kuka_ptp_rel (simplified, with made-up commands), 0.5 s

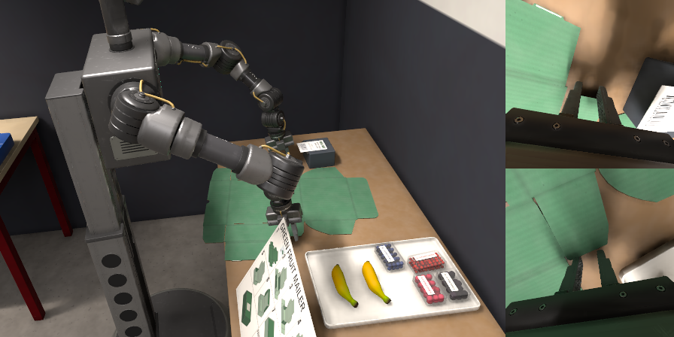R joints 63 17 -107 86 -64 -36 88, 474 -160 807, 19 -11 -98, 91 -34 22, 25. L joints 71 30 -118 70 -41 -13 37, 582 311 810, 21 1 -98, 97 -8 21, 25. Torso joints 882. Base. Camera 166 -1257 1835, 15 82 -55, 98 -21 -5

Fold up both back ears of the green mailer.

R: PTP_REL {A1 1.32, A2 1.20, A3 2.39, A4 -0.60, A5 -1.64, A6 6.71, A7 -1.53}
R: GRIP(25.7)
L: PTP_REL {A1 1.66, A2 -2.46, A3 0.36, A4 -4.17, A5 -5.96, A6 6.34, A7 0.18}
L: GRIP(26.1)
